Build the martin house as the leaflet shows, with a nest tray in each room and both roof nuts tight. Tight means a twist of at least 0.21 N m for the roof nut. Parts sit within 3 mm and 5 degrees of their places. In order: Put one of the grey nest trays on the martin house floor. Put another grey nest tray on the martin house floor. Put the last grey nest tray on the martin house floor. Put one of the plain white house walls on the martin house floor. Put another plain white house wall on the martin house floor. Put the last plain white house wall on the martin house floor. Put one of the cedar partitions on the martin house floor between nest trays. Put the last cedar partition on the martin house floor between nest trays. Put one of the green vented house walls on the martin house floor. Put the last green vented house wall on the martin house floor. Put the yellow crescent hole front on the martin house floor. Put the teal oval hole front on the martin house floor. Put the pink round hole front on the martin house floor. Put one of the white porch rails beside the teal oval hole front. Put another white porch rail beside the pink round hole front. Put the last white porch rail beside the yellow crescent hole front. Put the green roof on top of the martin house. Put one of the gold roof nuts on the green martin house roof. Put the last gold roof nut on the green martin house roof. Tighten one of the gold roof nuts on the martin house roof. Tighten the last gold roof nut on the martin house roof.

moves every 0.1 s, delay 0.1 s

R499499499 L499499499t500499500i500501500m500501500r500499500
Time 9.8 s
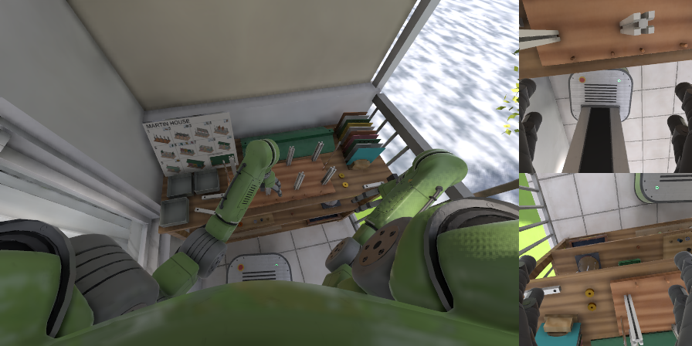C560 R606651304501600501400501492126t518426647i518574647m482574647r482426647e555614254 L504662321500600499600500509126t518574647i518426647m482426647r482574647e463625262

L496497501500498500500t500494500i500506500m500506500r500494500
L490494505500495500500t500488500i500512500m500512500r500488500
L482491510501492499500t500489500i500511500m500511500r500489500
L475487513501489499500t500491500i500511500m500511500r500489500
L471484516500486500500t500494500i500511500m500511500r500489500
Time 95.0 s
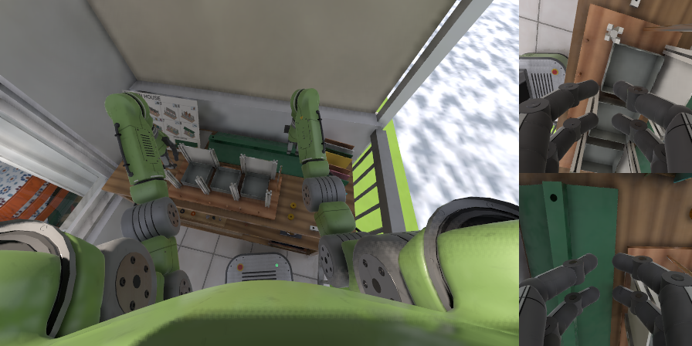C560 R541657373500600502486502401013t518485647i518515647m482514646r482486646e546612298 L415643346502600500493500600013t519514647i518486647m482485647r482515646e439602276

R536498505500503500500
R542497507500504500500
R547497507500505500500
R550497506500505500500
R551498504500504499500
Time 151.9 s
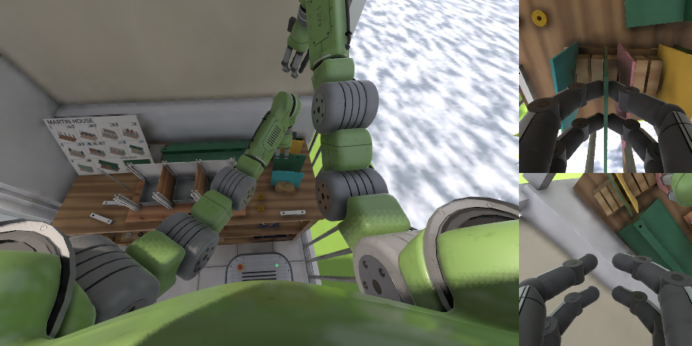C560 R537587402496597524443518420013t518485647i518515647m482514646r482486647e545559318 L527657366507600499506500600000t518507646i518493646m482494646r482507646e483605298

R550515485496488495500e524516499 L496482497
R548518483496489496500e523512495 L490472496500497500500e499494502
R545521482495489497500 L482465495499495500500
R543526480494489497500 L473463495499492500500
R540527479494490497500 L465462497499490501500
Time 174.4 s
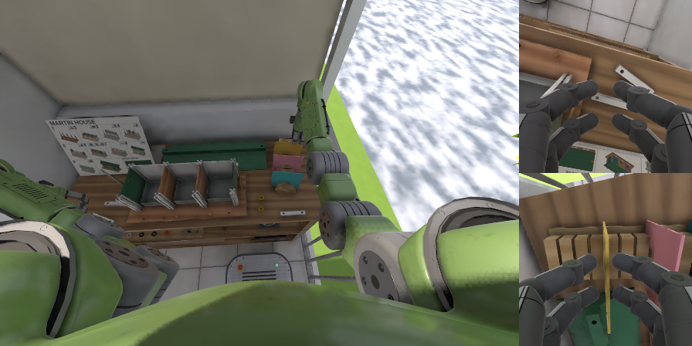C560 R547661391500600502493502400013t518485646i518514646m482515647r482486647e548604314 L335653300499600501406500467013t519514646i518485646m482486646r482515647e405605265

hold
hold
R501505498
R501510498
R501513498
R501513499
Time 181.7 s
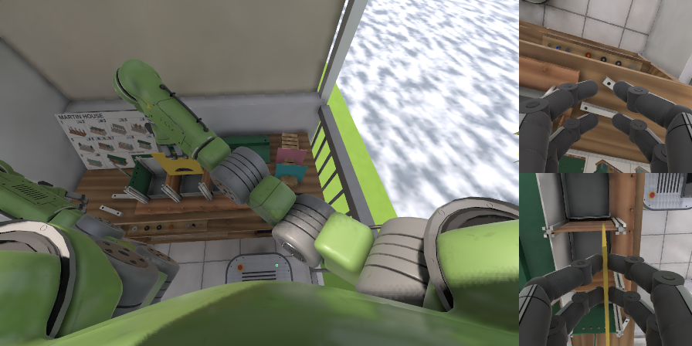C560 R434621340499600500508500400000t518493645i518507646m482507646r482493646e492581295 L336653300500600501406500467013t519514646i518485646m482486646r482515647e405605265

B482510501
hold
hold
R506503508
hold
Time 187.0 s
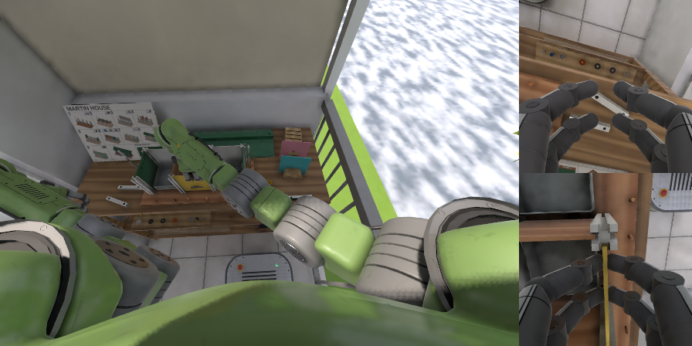C560 R435664341500600499508499400000t518493645i518507646m482507646r482493646e494601294 L336653301499600501406500467013t519514646i518485646m482486646r482515647e406605266

R501500498t500499500i500501500m500501500r500499500
Rt500499500i500501500m500501500r500499500
Rt500499500i500501500m500501500r500499500
R502499499t500498499i500502499m500501499r500499499
Rt500497499i500503499m500503499r500497499
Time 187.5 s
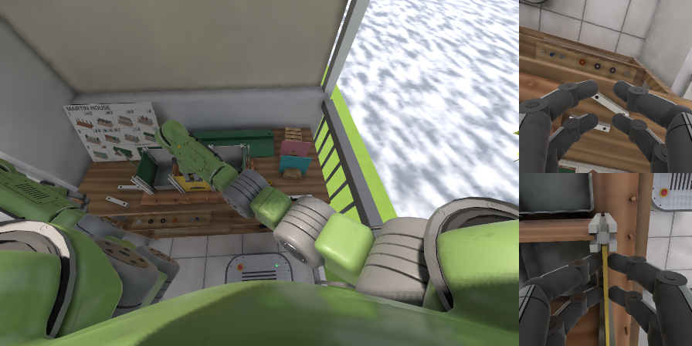C560 R435665341499600499508499400003t518491646i518509646m482510647r482491647e494601294 L336653301499600501406500467013t519514646i518485646m482486646r482515647e406605266

hold
Rt500499500i500503500m500503500r500496500
Rt500499501i500502501m500503501
Rt500498501i500502501r500498501
Rt500498501
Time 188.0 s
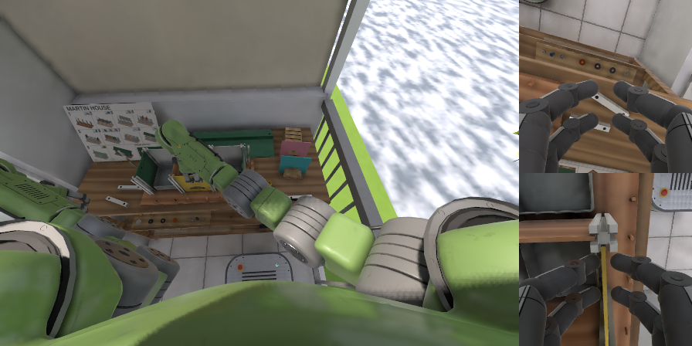C560 R435665341499600499508499400009t518488646i518513646m482513646r482487646e494602294 L336653301499600501406500467013t519514646i518485646m482486646r482515647e406605266

hold
hold
R501490498
R501481498
R504480498
R510483499
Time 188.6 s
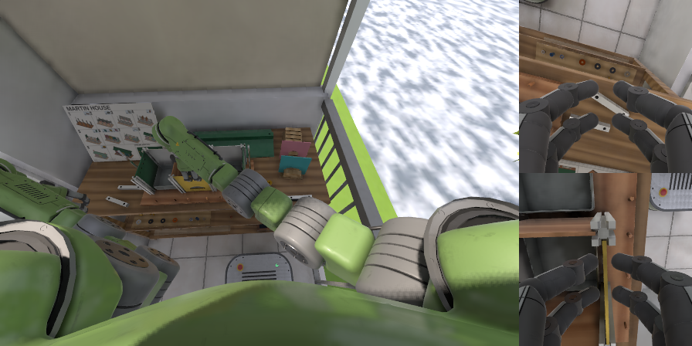C560 R435659341499600500508500400011t518486646i518514646m482514646r482486647e494601293 L336653301499600501406500467013t519514646i518485646m482486646r482515647e406605266

R521485500500501500500
R532487500
R543488499500501499500
R551489499500501499500
R554491498500502499500
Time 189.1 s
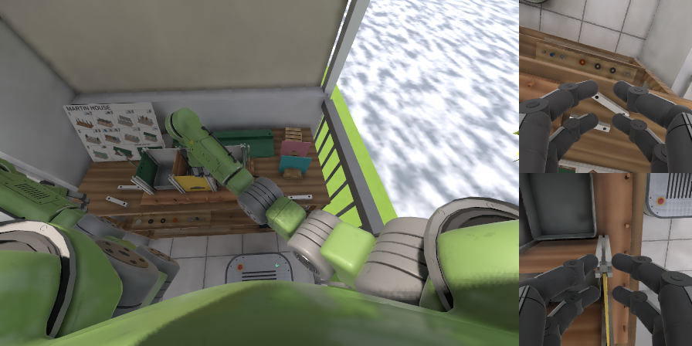C560 R450652341499600501507501400012t518486646i518514646m482514646r482486647e503607291 L336653301500600501406500467013t519514646i518485646m482486646r482515647e406605266

R553493498
R554494499500501499500
R555495499499502499500
R555496500499502498500
R554498503500502498500
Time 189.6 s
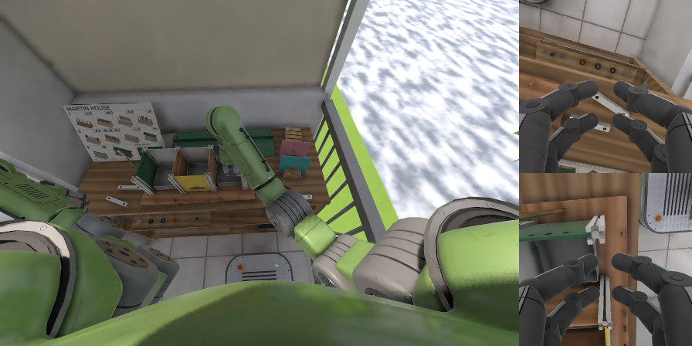C560 R482649341498600501503501400012t518486646i518514646m482514646r482486647e524613283 L336653301500600501406500467013t519514646i518485646m482486646r482515647e405605266

R553499508
R552501512499502499500
R551503515499502499500
R551505516500502499500
R550507516500502499500
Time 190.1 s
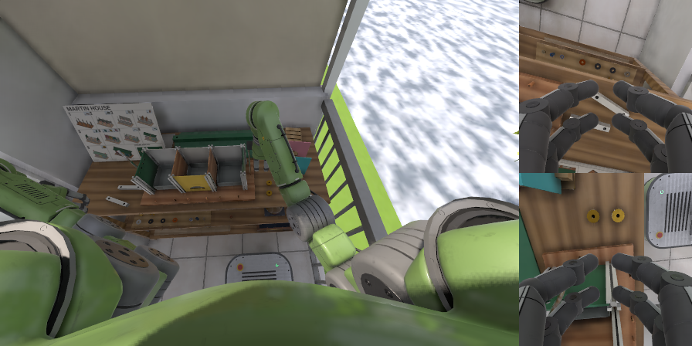C560 R506649347499600501500501400012t518486646i518514646m482514646r482486647e534613281 L336653301499600501406500467013t519514646i518485646m482486646r482515647e405605266

R549506517500502499500
R549506517500503499500
R549507517501503499500
R549508519501502499500
R547509520500502499500
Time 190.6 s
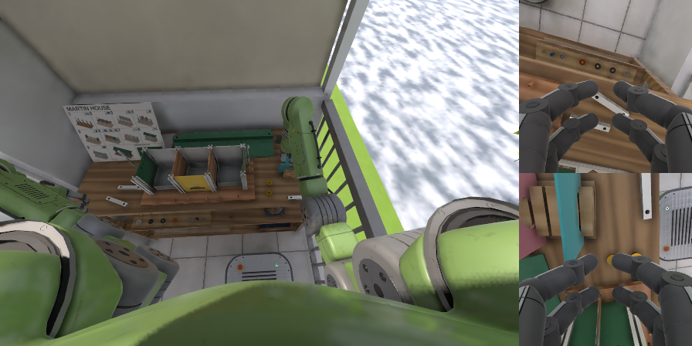C560 R533653357499600501495501400012t518486646i518514646m482514646r482486647e543614285 L336653301499600501406500467013t519514646i518485646m482486646r482515647e405605266

R544509519501502499500
R538509515501502500500
R528508510
R517506506501501499500
R508503502
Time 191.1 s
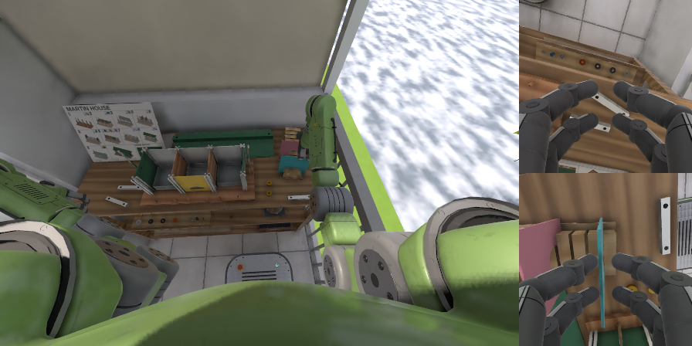C560 R553659366500600501492501400012t518486646i518514646m482514646r482486647e551615292 L335653300499600501406500467013t519514646i518485646m482486646r482515647e404605265

hold
hold
R501499499
R501500499
R501505500
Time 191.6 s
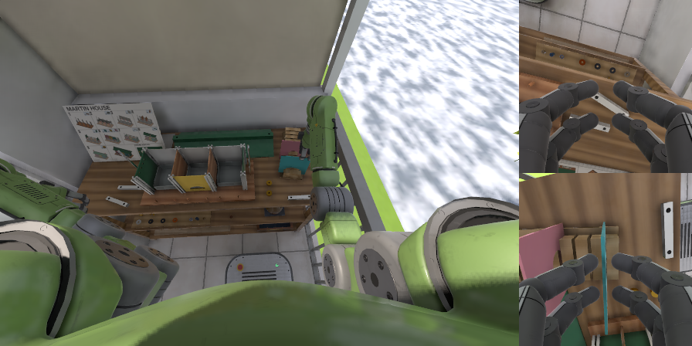C560 R553659366500600502492502400012t518486646i518514646m482514646r482486647e551616292 L335653301499600501406500467013t519514646i518485646m482486646r482515647e405605266

R501510500
R501512500
R501513500
R501512499
R502509498
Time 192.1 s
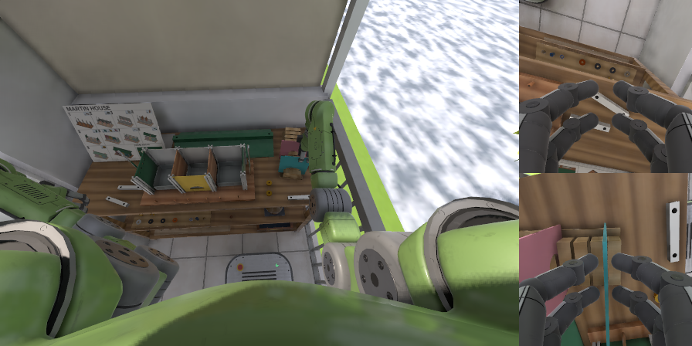C560 R553665367501600501492501400012t518486646i518514646m482514646r482486647e551618292 L335653301499600501406500467013t519514646i518485646m482486646r482515647e405605266

hold
hold
R501500499
Rt500504500i500496500m500495500r500505500
hold
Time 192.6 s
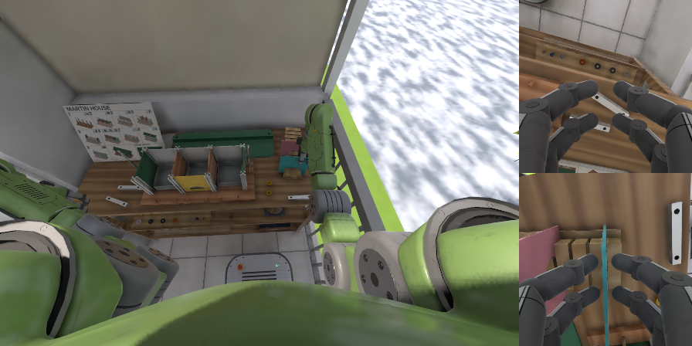C560 R553667366500600501492502400011t518486646i518514646m482514647r482486647e551620291 L335653301499600501406500467013t519514646i518485646m482486646r482515647e405605266

Rt500504500i500495500m500495500r500506500
R501499499t500504500i500495500m500495500r500506500
Rt500504500i500495500m500495500r500506500
Rt500501500i500499500m500499500r500502499
Rt500508496i500487493m500486493r500515492
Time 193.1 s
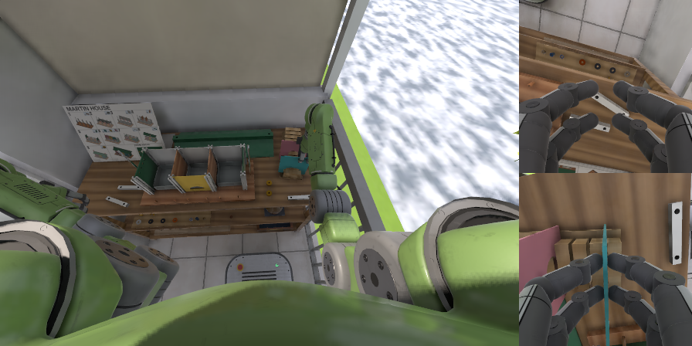C560 R553666366500600502492502400001t518491647i518509647m482509648r482492648e551620291 L335653301499600501406500467013t519514646i518485646m482486646r482515647e405605266

Rt500517491i500474485m500473484r500527484
Rt500523486i500467478m500466477r500534477
Ri500468479
hold
R500499499
R500496499
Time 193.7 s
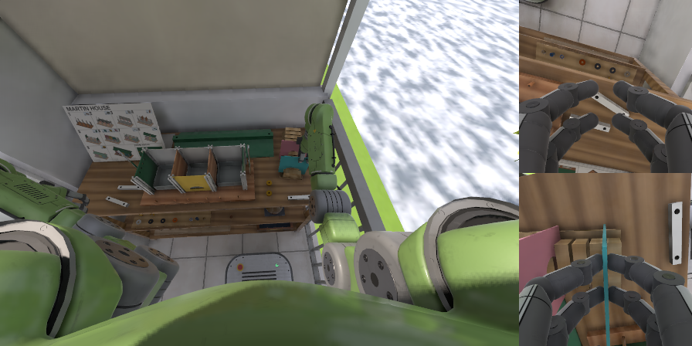C560 R553667366500600502492502400000t518493645i518507646m482507646r482494646e551620291 L335653301499600501406500467013t519514646i518485646m482486646r482515647e405605266

R501491500
R501486500
R500481499
R500479498
R501480498
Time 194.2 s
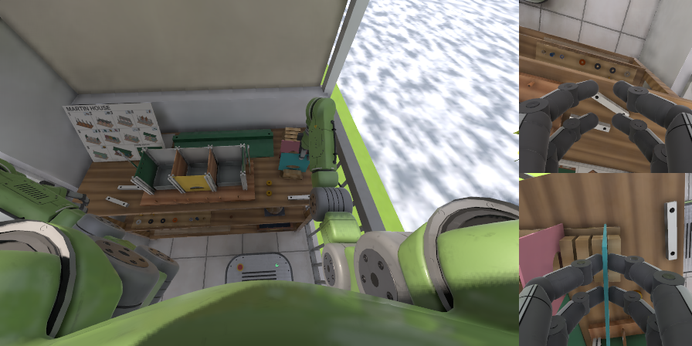C560 R553660366500600502492502400000t518493645i518507646m482507646r482494646e551617292 L335653300499600501406500467013t519514646i518485646m482486646r482515647e405605266

R501486499
hold
R501498500
hold
hold
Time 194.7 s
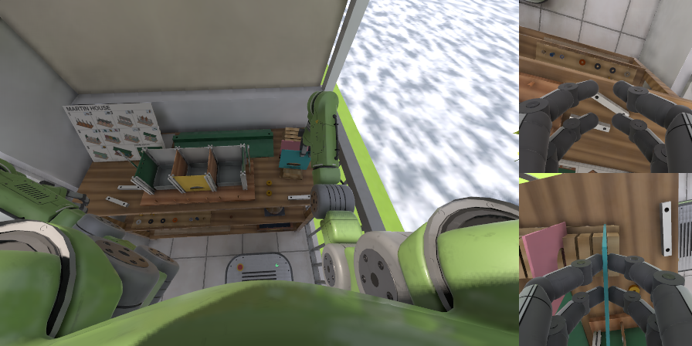C560 R553655367500600502492502400000t518493645i518507646m482507646r482494646e551614293 L335653301499600501406500467013t519514646i518485646m482486646r482515647e405605266

hold
hold
R500500499
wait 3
R500491498
R497483498500499501500
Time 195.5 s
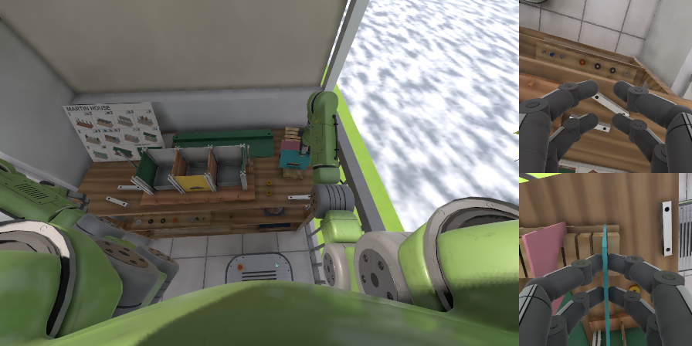C560 R553655367501600502492502400000t518493645i518507646m482507646r482494646e551614293 L335653301499600501406500467013t519514646i518485646m482486646r482515647e405605266

R490476496500496501500
R481472494500493500500
R474469494499491500500
R468469494499490501500
R463470494499489501500
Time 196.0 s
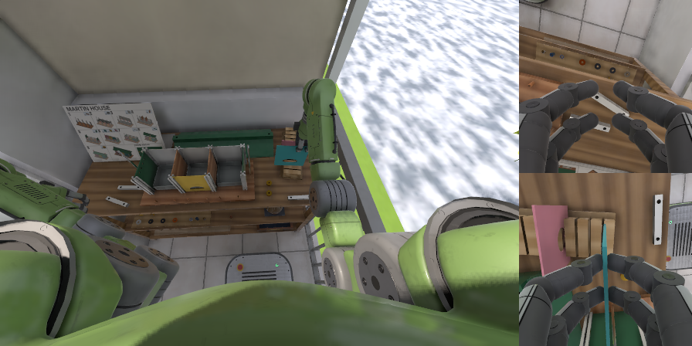C560 R543641365500600501503501400000t518493645i518507646m482507646r482494646e546602293 L335653301499600501406500467013t519514646i518485646m482486646r482515647e405605266

R460472494499489501500
R458472495500490501500
R456473495500492501500
R454476493499494501500
R454480492499496501500e481475501 Le499501501
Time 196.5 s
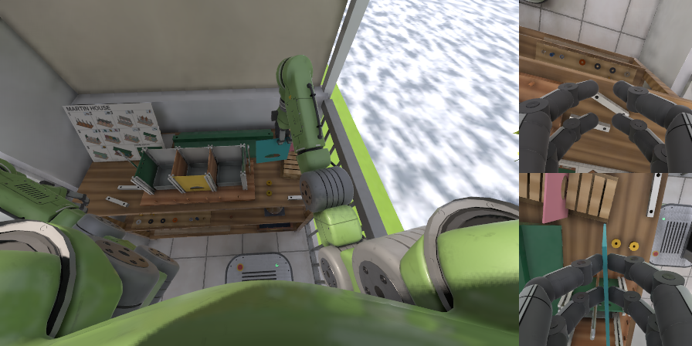C560 R519626362499600500521501402000t518493645i518507646m482507646r482494646e537589293 L335653301499600501406500467013t519514646i518485646m482486646r482515647e405605266

R454485490
R455489487501501501500
R455493483501503501500
R455493481501504501500
R457498478500505500500
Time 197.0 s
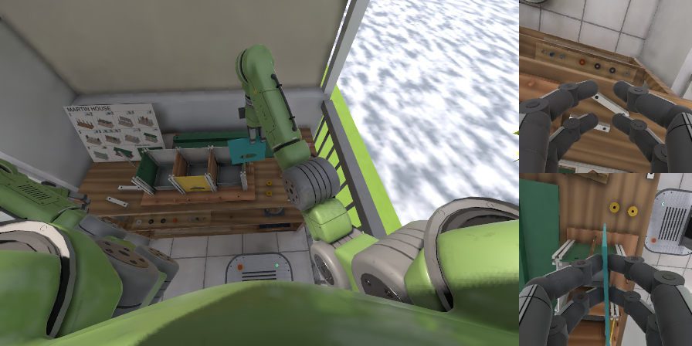C560 R496621357499600501521501402000t518493645i518507646m482507646r482494646e528585292 L336654300499600501406500467013t519514646i518485646m482486646r482515647e405607266

R460502477500506500500
R466507478500506500500
R474510480500506500500
R484511484500504500500
R492509489500503501500
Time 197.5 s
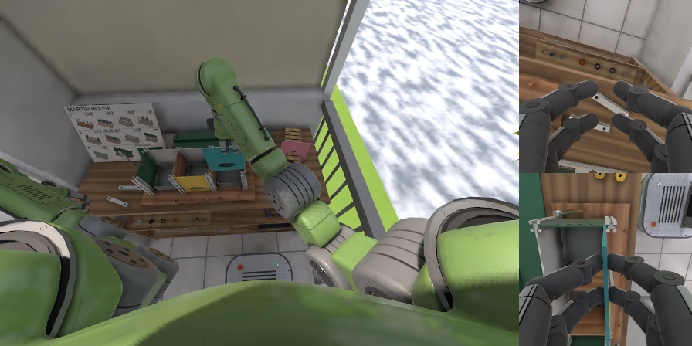C560 R476623346500600501511501401000t518493645i518507646m482507646r482494646e519588289 L336654301499600501406500467013t519514646i518485646m482486646r482515647e405607266

R498505494
hold
R501499499
hold
hold
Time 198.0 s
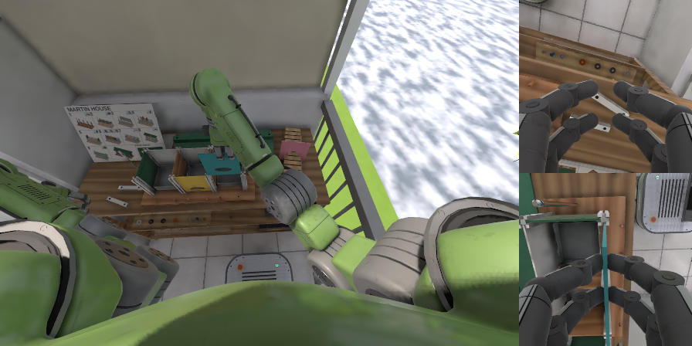C560 R473626343500600501508501400000t518493645i518507646m482507646r482494646e518590287 L336654301499600501406500467013t519514646i518485646m482486646r482515647e405607266

R502501500
R502503501
R502504500e500501501
R502504499e500500500
R501505499e500502500
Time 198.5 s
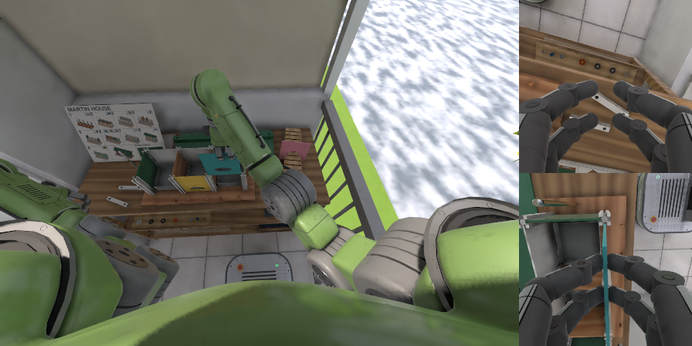C560 R473628343500600501508501400000t518493645i518507646m482507646r482494646e518592287 L336655301499600501406500467013t519514646i518485646m482486646r482515647e405607266

R501505499e500503501
R501505499e500502501
R501505500e500502501
hold
R502500499
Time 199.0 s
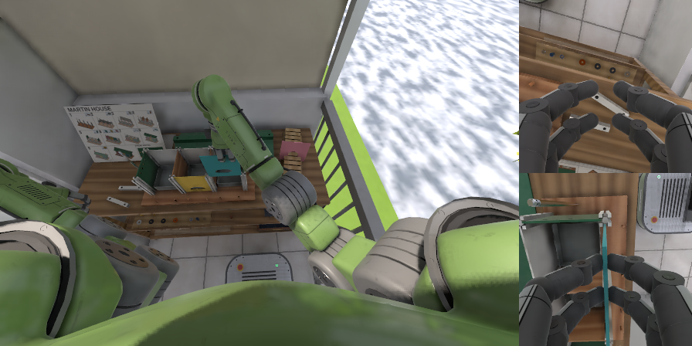C560 R473631344500600501508501400000t518493645i518507646m482507646r482494646e518593287 L336655301499600501406500467013t519514646i518485646m482486646r482515647e405607266

hold
hold
R502507499e500503500
R502517499e501507498
R502527500
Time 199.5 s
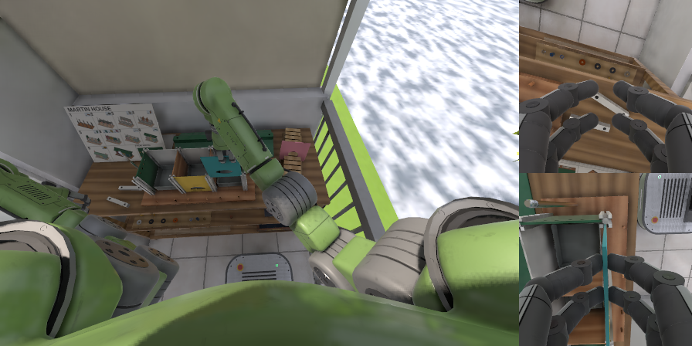C560 R473635344500600501508501400000t518493645i518507646m482507646r482494646e519594287 L336654301499600501406500467013t519514646i518485646m482486646r482515647e405607266

R501534501
R501541499
R502543497
R503540497t500521488r500532479
R502534498
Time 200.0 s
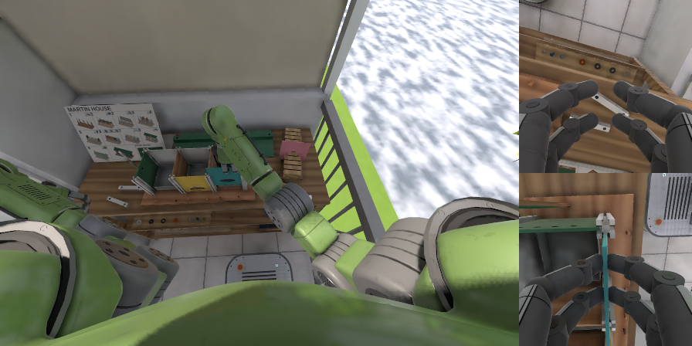C560 R474654344500600500508500400000t518493645i518507646m482507646r482494646e520605286 L336654301499600501406500467013t519514646i518485646m482486646r482515647e405607266

R502524499
R502516499
R501511499
R501509499t500516491i500475485m500474485r500525485
R501504499t500506497i500491496m500491496r500509496
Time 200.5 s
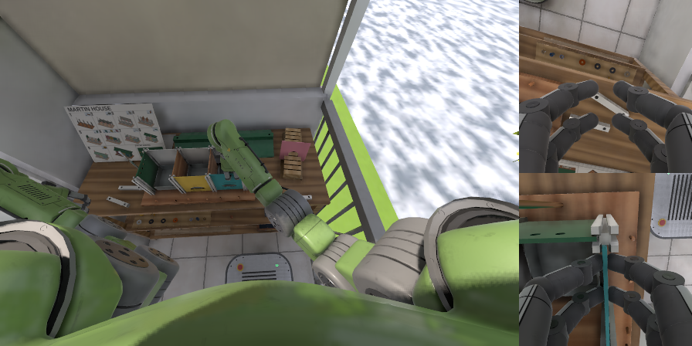C560 R474666344500600501508501400000t518493645i518507646m482507646r482494646e521613285 L336654301499600501406500467013t519514646i518485646m482486646r482515647e405607266

Rt500499500i500501500m500501500r500499500
Rt500499500i500501500m500501500
Rt500499500i500501500m500501500r500499500
Rt500498500i500502500m500502500r500498500
Rt500496500i500503500m500503500r500496500
Ri500503500
Ri500503500m500503500r500496500
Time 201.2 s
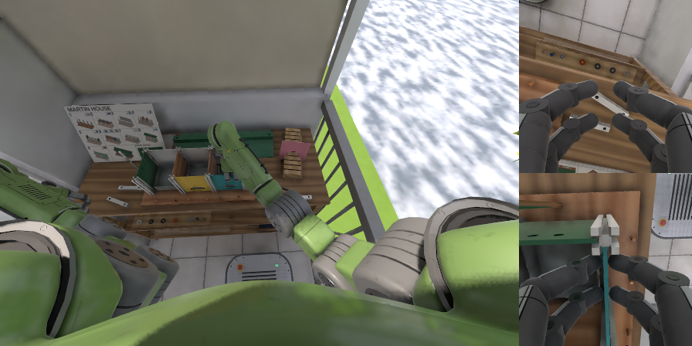C560 R473666344500600501508501400007t518488646i518511646m482511646r482489647e521613284 L336654301499600501406500467013t519514646i518485646m482486646r482515647e405607266

Rt500499500
Rt500499500i500502500
Rt500499501m500501500
Rt500499501
hold
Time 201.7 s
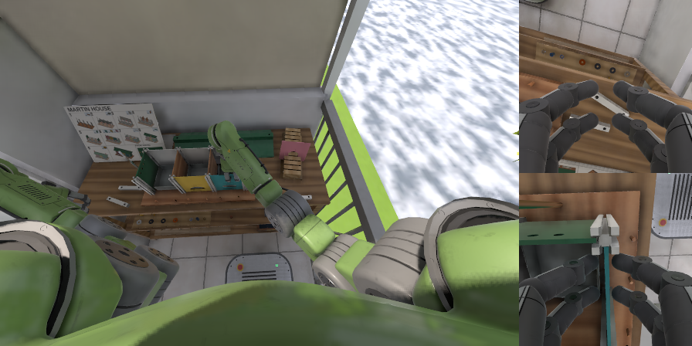C560 R473666344499600501508501400012t518486647i518514646m482514647r482486647e521613284 L336654301499600501406500467013t519514646i518485646m482486646r482515647e405607266

hold
R501491500
R501482500
R503472500
R507466501
R514460504
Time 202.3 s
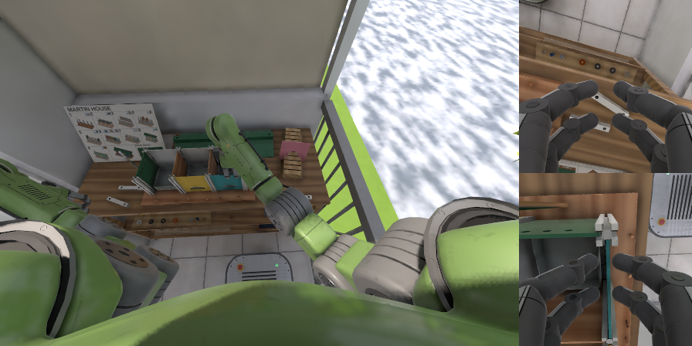C560 R475655344499600501508501400012t518486647i518514646m482514647r482486647e521608285 L336654301499600501406500467013t519514646i518485646m482486646r482515647e405607266

R521457508500501499500
R526459512500502499500
R529463516500502500500
R532471517500502500500
R534479518500502499500
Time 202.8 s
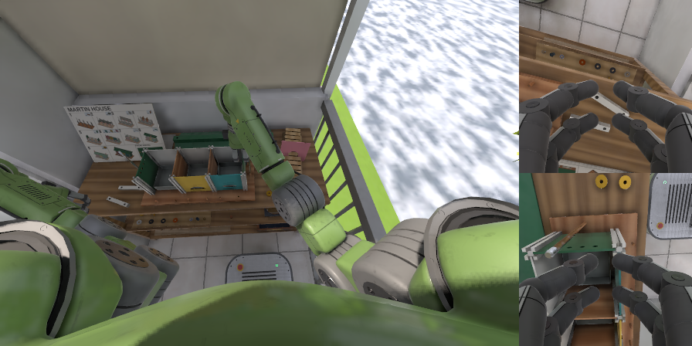C560 R486636351499600502505502400012t518486647i518514646m482514647r482486647e524597288 L336654301499600501406500467013t519514646i518485646m482486646r482515647e405607266

R535489520500502499500
R536497523500502500500
R540505525500503500500
R543510526500503500500e515501516
R544514525500502499500e515503514
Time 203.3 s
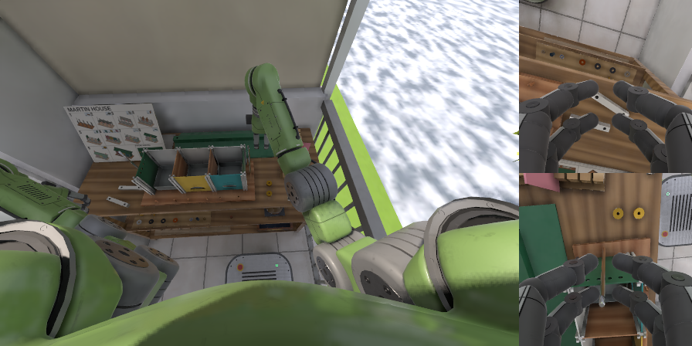C560 R506634363499600501501501400012t518486647i518514646m482514647r482486647e531593294 L336654301499600501406500467013t519514646i518485646m482486646r482515647e405607266

R543517524501502499500e515505513
R543521522501503500500e516510513 Le499500501
R543522521501503500500
R543521520501502500500
R544521520501502500500
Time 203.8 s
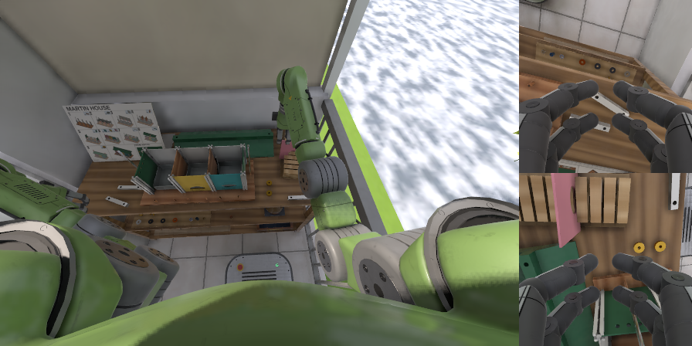C560 R529644376500600501496501400012t518486647i518514646m482514647r482486647e540595302 L336653300499600501406500467013t519514646i518485646m482486646r482515647e405606266

R542522520501502500500
R540522519501502499500
R537520516501502499500
R533518513
R524514510502501500500
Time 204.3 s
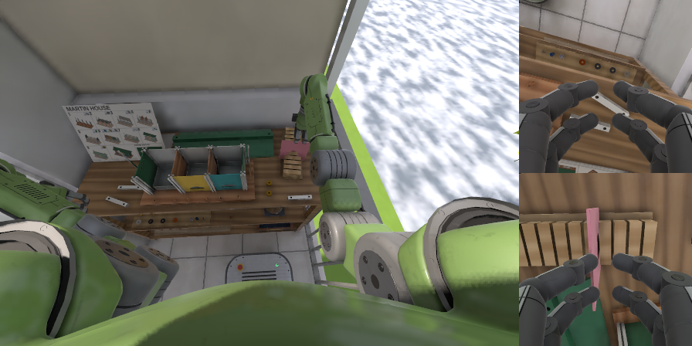C560 R552656387500600500493500400012t518486647i518514646m482514647r482486647e550597311 L335653300499600501406500467013t519514646i518485646m482486646r482515647e405606265

R515509506
R508504502501501500500
hold
hold
hold
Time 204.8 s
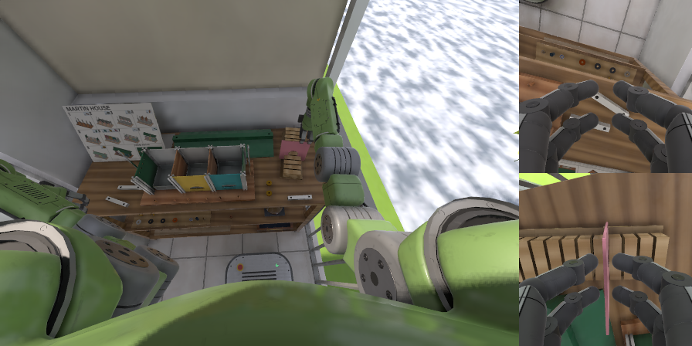C560 R556659390500600501492501400012t518486647i518514646m482514647r482486647e552598313 L335653300499600501406500467013t519514646i518485646m482486646r482515647e405606265

R500505499
R501511499
R501513499
R501511499
R501510499
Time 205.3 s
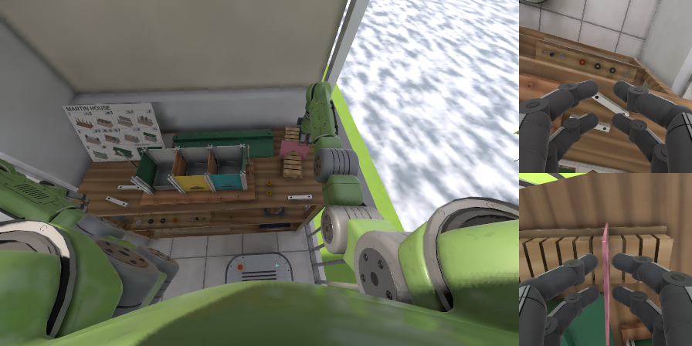C560 R556663390500600501492501400012t518486647i518514646m482514647r482486647e552600313 L335653300499600501406500467013t519514646i518485646m482486646r482515647e405606265

R501507500
R501504499
hold
hold
Rt500503500i500498500m500497500r500503500
Rt500505500i500496500m500495500r500505500
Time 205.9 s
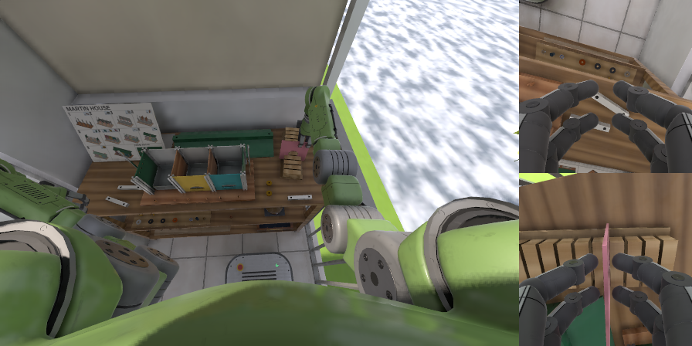C560 R556666390500600501492501400012t518486647i518514646m482514647r482486647e552601313 L335653300499600501406500467013t519514646i518485646m482486646r482515647e405606265

Rt500505500m500495500r500505500
Rt500505500i500496500m500495500r500505500
Rt500505500i500496500m500495500r500505500
Rt500501500i500496501m500499500r500505500
Rt500502499i500499500m500497499r500502499
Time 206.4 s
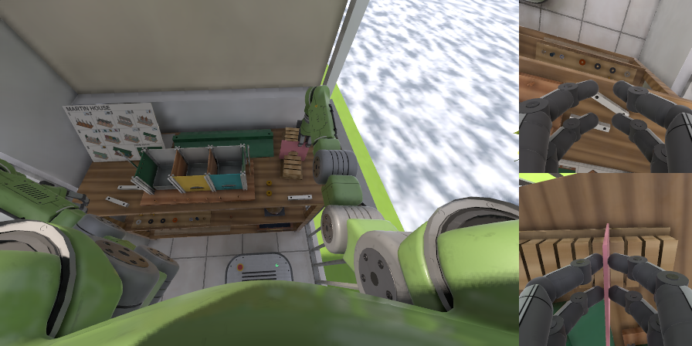C560 R556666390500600502492502400001t518492648i518510647m482510648r482492648e552601313 L335653300499600501406500467013t519514646i518485646m482486646r482515647e405606265

R501500499t500511494i500486493m500484492r500515492
R501499500t500520489i500474484m500472484r500527484
R500494500t500525485i500467478m500465477r500533477
R500488500t500524486i500468479r500533478
R501482500
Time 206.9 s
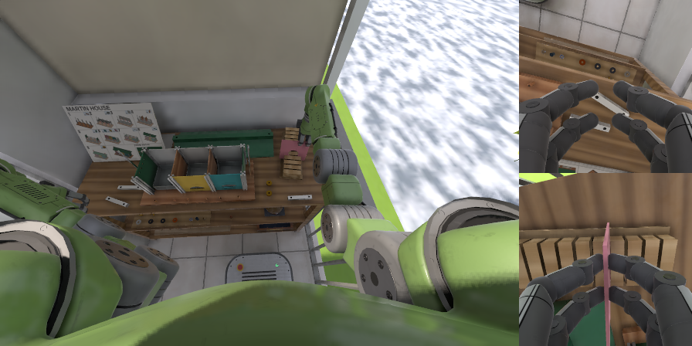C560 R555665390500600501492501400000t518494646i518508646m482508646r482494646e552600313 L335653300499600501406500467013t519514646i518485646m482486646r482515647e405606265

R502479499t500523486r500532479
R501479499
R501483498
R501490498
hold
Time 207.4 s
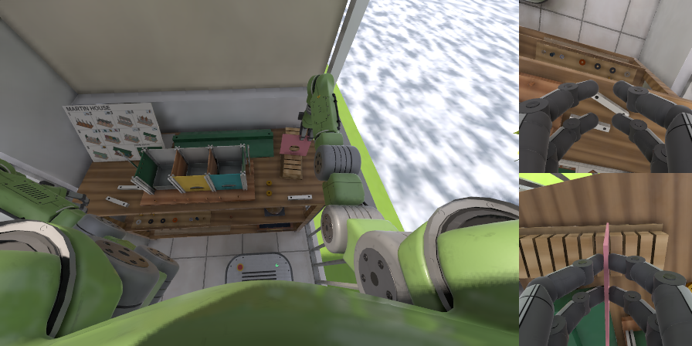C560 R555655390500600502492502400000t518494646i518508646m482508646r482494646e552596313 L335653300499600501406500467013t519514646i518485646m482486646r482515647e405606265

hold
R499491498 L507499496
R496482497 L513499492
R487476495500499500500 L519499488
R477475493 L523498485
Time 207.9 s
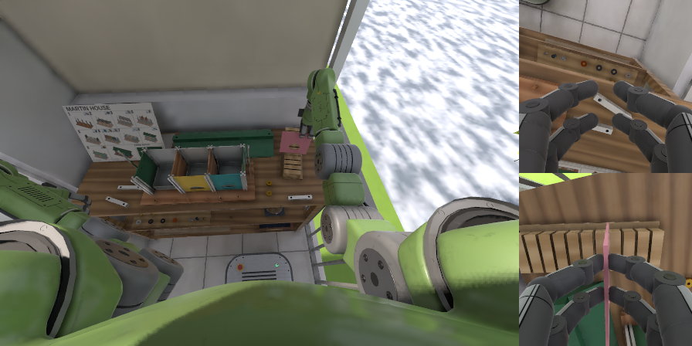C560 R554650389500600502492502400000t518494646i518508646m482508646r482494646e552595313 L339653298499600501406500467013t519514646i518485646m482486646r482515647e407607264

R468471493500498500500 L524498485
R463469493 L521498486
R459469492500498500500e481481500 L517499489
R457470491 L512499493
R456472489499498501500 L507499496
